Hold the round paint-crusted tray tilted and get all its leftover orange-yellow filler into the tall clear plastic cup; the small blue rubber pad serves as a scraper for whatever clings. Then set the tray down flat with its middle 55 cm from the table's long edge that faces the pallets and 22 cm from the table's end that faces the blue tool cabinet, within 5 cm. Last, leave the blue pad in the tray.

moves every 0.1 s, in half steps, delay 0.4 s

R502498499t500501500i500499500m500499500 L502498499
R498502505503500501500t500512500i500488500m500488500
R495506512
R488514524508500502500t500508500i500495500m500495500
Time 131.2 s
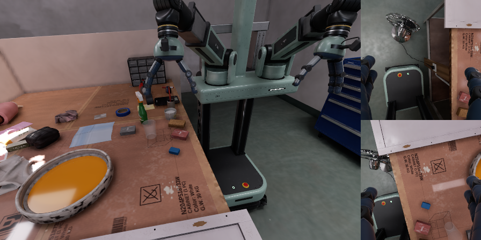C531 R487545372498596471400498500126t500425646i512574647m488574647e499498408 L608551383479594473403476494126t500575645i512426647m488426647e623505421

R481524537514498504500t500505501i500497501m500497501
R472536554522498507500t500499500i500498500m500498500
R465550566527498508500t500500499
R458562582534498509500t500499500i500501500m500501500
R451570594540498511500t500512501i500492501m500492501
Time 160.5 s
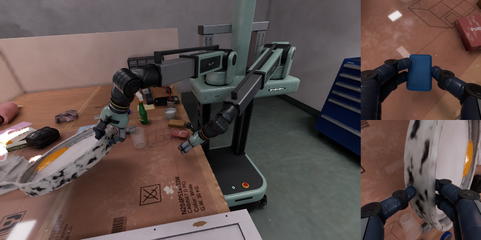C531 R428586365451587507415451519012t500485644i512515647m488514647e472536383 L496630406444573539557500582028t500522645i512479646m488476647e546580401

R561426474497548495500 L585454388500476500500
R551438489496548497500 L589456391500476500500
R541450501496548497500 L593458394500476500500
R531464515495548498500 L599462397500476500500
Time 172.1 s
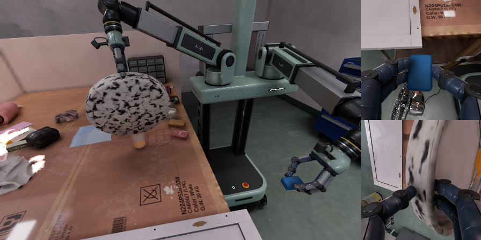C531 R441539402512592463471539587010t500485644i512513646m488512646e454493435 L581611336432573496494500600028t500523645i512480646m488476646e624563363

R497490515492500498500
R498490517492500498500
R498490517492500498500
R498490517492500498500
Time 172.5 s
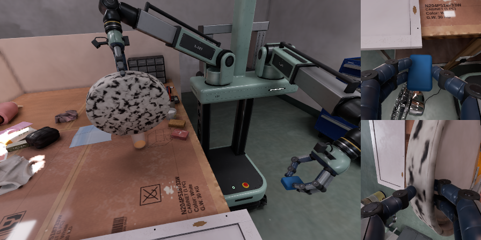C531 R440538404513590459472543586010t500485645i512513646m488512646e453494438 L581611336432573496494500600028t500523645i512480646m488476646e624563363

R499490514492500498500
R499492514492500498500
R499492514489500497500
R499492514489500497500
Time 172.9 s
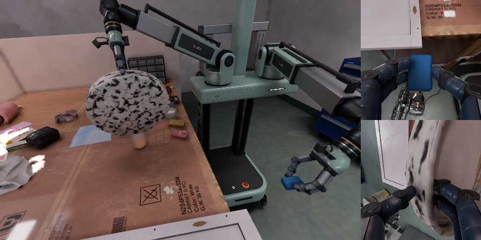C531 R439537406515587454473549583010t500485645i512513646m488511646e451494443 L581611336432573496494500600028t500523645i512480646m488476646e624563363

R499492514489498497500
R499492514489500497500
R498490517489500497500
R498490517489500497500
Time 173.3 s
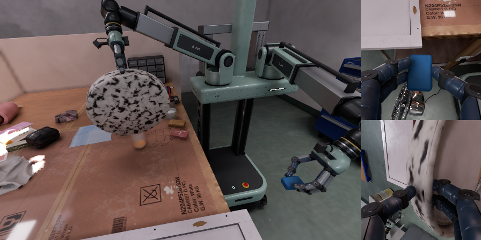C531 R438537408517584449474554580010t500485645i512512645m488511645e450496447 L581611336432573496494500600028t500523645i512480646m488476646e624563363

R497490520487500498500
R497492520486500496500
R496492522486500496500
R494492523484500495500
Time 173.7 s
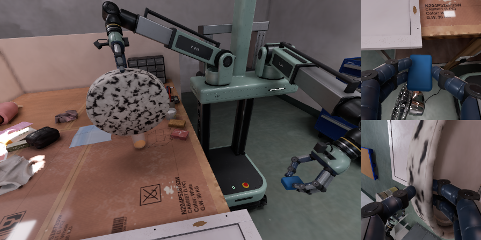C531 R438537410519580443475560576009t500485645i512512645m488511645e449498451 L581611336432573496494500600028t500523645i512480646m488476646e624563363

R495492525483500493500
R495492528480500493500t500518492m500479488
R493492529478500493500
R493494529478500493500
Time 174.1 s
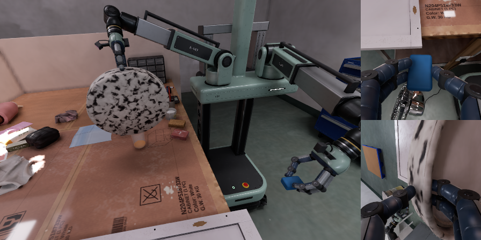C531 R437536413520575437476566571009t500485645i512511644m488510644e447500456 L581611336432573496494500600028t500523645i512480646m488476646e624563363

R494494526478500493500
R496494522481500494500
R498494517486500496500 L502498499
R499494512492500498500
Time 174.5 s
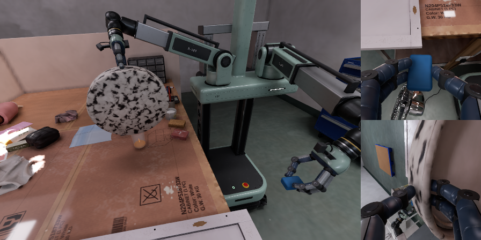C531 R436536416523567429479574563008t500484645i512510644m488509644e445503463 L581611336432573496494500600028t500523645i512480646m488476646e624563363

R501494506495500498500t500519492i500483491m500481490
hold
hold
hold
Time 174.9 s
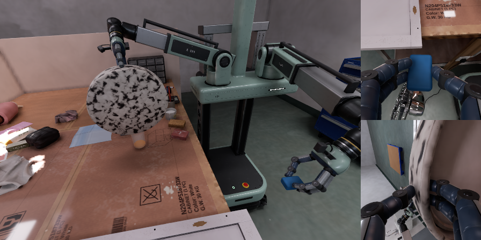C531 R435536419525559423482581556007t500484645i512509643m488508643e443507469 L581611336432573496494500600028t500523645i512480646m488476646e624563363

hold
hold
hold
R504494500
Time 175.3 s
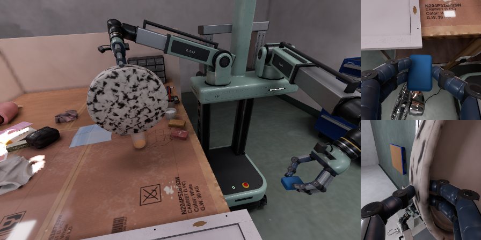C531 R435536420525557422482582554007t500484646i512509643m488508643e443509470 L581611336432573496494500600028t500523645i512480646m488476646e624563363

hold
Rt500520491i500483492m500482491
hold
hold
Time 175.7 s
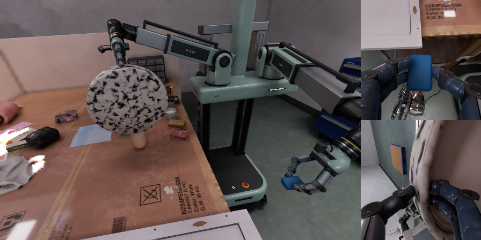C531 R435536420525557422482582554007t500485646i512509643m488508643e443509470 L581611336432573496494500600028t500523645i512480646m488476646e624563363

R503494501
hold
hold
hold
